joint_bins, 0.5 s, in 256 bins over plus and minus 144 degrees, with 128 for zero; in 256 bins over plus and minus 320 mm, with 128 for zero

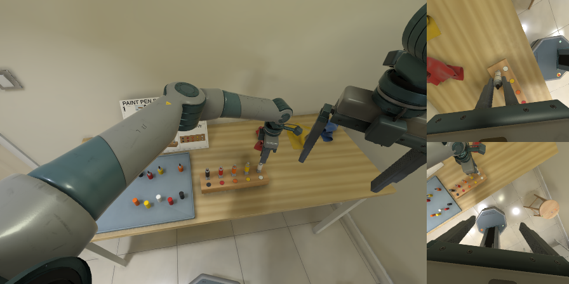R joints 101 46 -73 137 -67 101 -66, 394 -201 488, -1 0 -100, -34 -94 0, 128. L joints 81 -6 -108 56 91 -71 153, 661 -109 155, 0 0 -100, -100 1 0, 24. Torso joints 891. Base. Camera 134 12 814, 65 13 -75, 19 -98 0

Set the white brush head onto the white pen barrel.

128 128 128 128 128 128 128 255 128 128 128 128 128 128 128 0 128 128 128 128
